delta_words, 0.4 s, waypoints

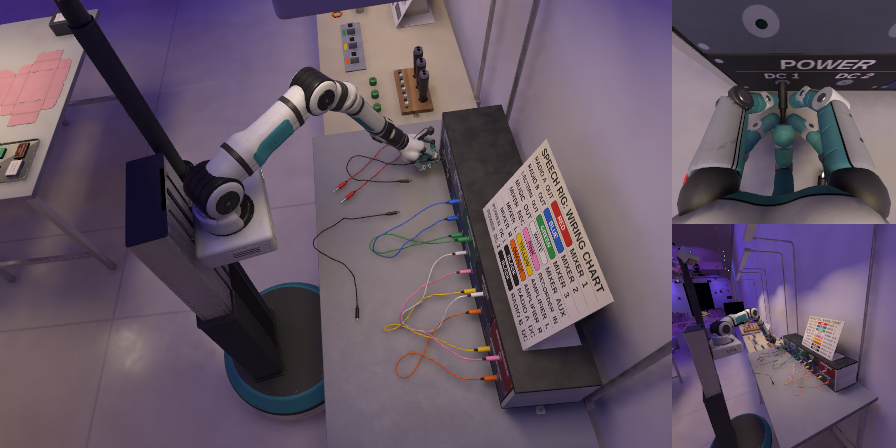R 174 1333 1092, 67 74 4, -56 54 -62, 23, tips 0 -24 147, 23 -8 147, 6 11 142, 12 -17 93, -12 -4 142. Base. Camera 2225, -11 84 53, 99 13 0

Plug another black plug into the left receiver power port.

R left 1 tipaway 0 open 4t500500500i500500500m505505504r500500500l495499505 B500500500
